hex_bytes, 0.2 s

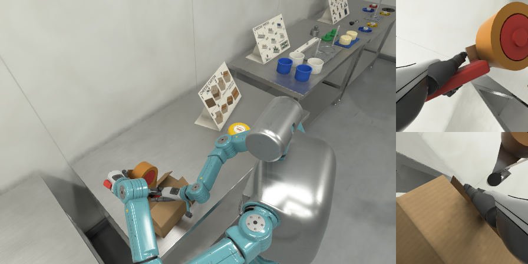R -193 1045 612, -35 93 13, -87 -38 32, 30, tips 55 104 75, 27 143 97, 4 154 102. L -339 784 504, -44 90 1, 49 25 -84, 0, tips 66 -95 80, 21 -42 79, 5 -44 71. Base. Camera 1946, -3 70 72, 100 4 0

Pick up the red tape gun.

7FF799900800800800B158008008008008008008008008009C47026CB7986F9864FFF800800800800800800800800800800800800
